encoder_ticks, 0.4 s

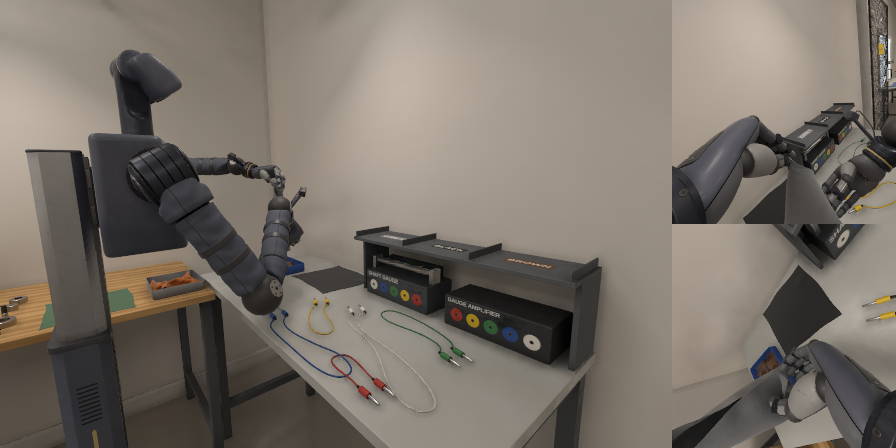R joints 28 12 -40 117 32 -72 131, 499 89 241, 16 98 -14, 61 -21 -76, 40, tips 15 19 124, 21 74 125, 4 74 125, -13 75 122, -28 77 109. L joints 117 74 -114 118 132 -19 -9, 508 160 393, 13 -65 -75, -75 43 -50, 0, tips 14 -47 124, 24 -50 126, 4 -49 126, -12 -47 122, -28 -49 109. Torso joints 781. Base. Camera -33 -955 432, 58 80 -15, 81 -59 -2
2370,2187,1598,3379,2413,1223,3544,40,15,19,124,21,74,125,4,74,125,-13,75,122,-28,77,109,3381,2886,754,3392,3550,1827,1942,0,14,-47,124,24,-50,126,4,-49,126,-12,-47,122,-28,-49,109,781,0,0,2048

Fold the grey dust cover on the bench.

2370,2187,1598,3379,2413,1223,3543,28,15,25,124,21,67,125,4,67,125,-13,67,122,-28,70,109,3382,2886,753,3392,3550,1827,1943,0,17,-65,117,20,-38,121,5,-44,123,-12,-47,122,-28,-48,109,781,0,0,2048
